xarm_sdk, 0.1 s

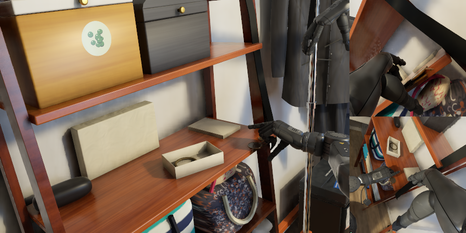R 257 -159 274, 0 0 -100, 100 0 0, 96, tips 15 -12 123, 21 106 124, 4 106 125, -13 107 122, -28 104 102. L 466 -137 2, 72 -40 -57, -42 40 -82, 72, tips 15 12 123, 15 -106 124, 6 -43 75, -10 -40 66, -21 -39 59. Camera 698 806 466, 3 -94 -34, -99 0 -11
right.set_servo_cartesian([257.2, -159.5, 273.7, 179.9, -0.2, 89.9])
right.set_gripper_position(850)
right.move_thumb(14.9, -11.9, 123.1)
right.move_index(21.1, 105.6, 124.2)
right.move_middle(3.9, 106.2, 125.3)
right.move_ring(-12.6, 106.7, 121.6)
right.move_little(-28.2, 104.3, 102.2)
left.set_servo_cartesian([466.3, -136.6, 2.3, -124.8, 6.8, -124.0])
left.set_gripper_position(637)
left.move_thumb(14.6, 12.5, 122.8)
left.move_index(15.3, -105.8, 123.7)
left.move_middle(6.5, -43.1, 74.7)
left.move_ring(-9.6, -40.2, 65.6)
left.move_little(-21.4, -38.9, 59.5)

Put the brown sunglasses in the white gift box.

left.set_servo_cartesian([465.1, -135.5, 2.0, -124.8, 6.8, -124.0])
left.set_gripper_position(549)
left.move_thumb(15.6, 3.0, 124.8)
left.move_index(15.3, -98.3, 125.7)
left.move_ring(-9.6, -40.4, 65.5)
left.move_little(-20.8, -39.3, 58.6)
